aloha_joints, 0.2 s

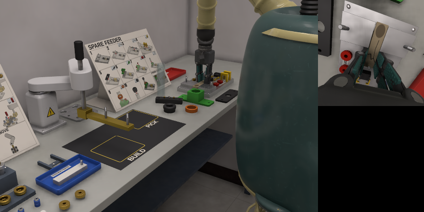R joints 137 6 -36 113 38 -34 27, 585 -549 892, 0 0 -100, 100 -3 0, 25. Torso joints 605. Base. Camera -132 960 1449, 50 -78 -38, -84 -54 0
[2.389, 0.105, -0.634, 1.977, 0.672, -0.587, 0.463, 0.23, 0.605, 0.000, 0.000, 0.000]

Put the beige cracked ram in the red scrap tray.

[2.390, 0.103, -0.635, 1.975, 0.671, -0.591, 0.466, 0.12, 0.605, 0.000, 0.000, 0.000]
